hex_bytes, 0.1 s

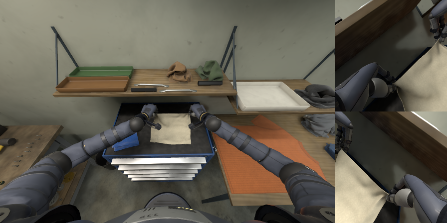R 151 561 477, -14 88 45, -27 -47 84, 0, tips 17 44 125, 16 55 126, 5 45 125, -12 47 122, -28 49 110. L -81 560 475, 14 88 46, -26 48 -84, 0, tips 16 -43 125, 23 -54 126, 4 -45 125, -12 -47 122, -28 -49 109. Base. Head 0 49. Camera 1650, 0 75 66, 100 0 0

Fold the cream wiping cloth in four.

8237CE7CB7FA805816FFD80080080080080080080080080080080080080080080080E8347CD800800800FFF800800800800800800800800800800800800800800800800800800800800
